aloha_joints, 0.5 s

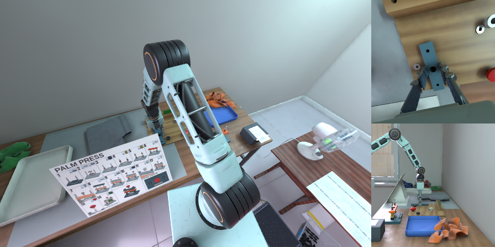R joints -19 49 5 100 -6 32 14, 497 197 34, 0 0 -100, 24 -97 0, 36. Torso joints 406. Base. Camera -5 119 736, 62 -13 -78, -21 -98 0
[-0.336, 0.849, 0.081, 1.739, -0.112, 0.558, 0.247, 0.26, 0.406, 0.000, 0.000, 0.000]

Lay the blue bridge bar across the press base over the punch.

[-0.322, 0.725, 0.095, 1.760, -0.100, 0.661, 0.234, 0.00, 0.406, 0.000, 0.000, 0.000]
